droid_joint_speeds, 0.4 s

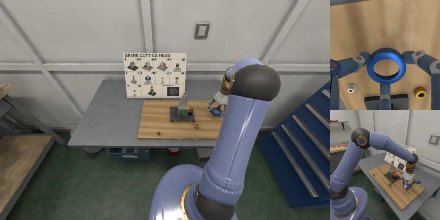R joints 19 28 -6 95 4 57 -166, 504 -191 67, 0 0 -100, -76 65 0, 52, tips 0 -32 147, 31 19 146, -29 17 146. Torso joints 505. Base. Camera 18 147 646, 66 -3 -75, -5 -100 0

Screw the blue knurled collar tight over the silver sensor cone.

[-0.20, -0.27, 0.17, -0.14, -0.10, 0.42, -0.05, 0.73, 0.000, 0.000, 0.000, 0.000, 0.000, 0.000, 0.000, 0.000, 0.000, 0.000, 0.000, 0.000, 0.000]
